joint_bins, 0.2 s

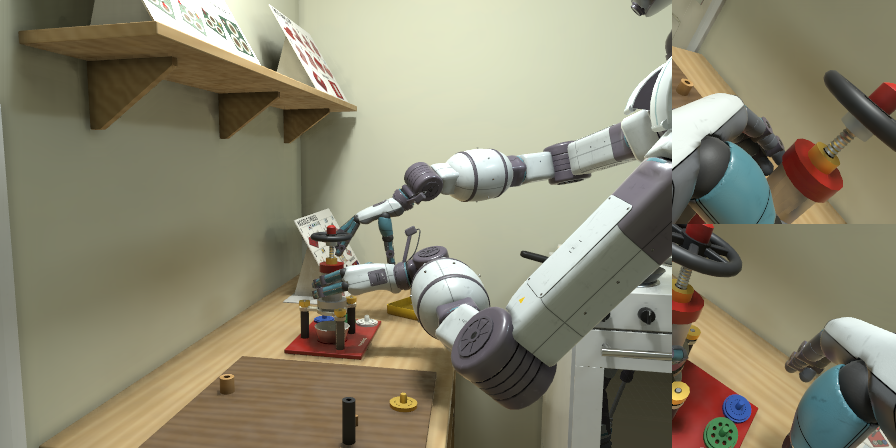R joints 82 65 -75 107 49 -45 41, 756 -314 195, 17 4 -98, 96 22 17, 119, tips 21 -14 152, 30 130 154, 6 130 154. L joints 55 11 -67 94 -33 -82 155, 776 -129 152, 83 -44 -34, -47 -88 0, 68, tips 21 -14 153, 30 -102 155, 6 -102 155. Torso joints 519. Base. Camera 281 1089 457, 37 -92 -12, -93 -37 -1

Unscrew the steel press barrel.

128 128 128 128 128 128 128 255 128 128 128 128 128 128 128 128 128 131 143 126 136 142 157 123 146 128 128 128 128 128 128 128 128 128 128 128 128 128
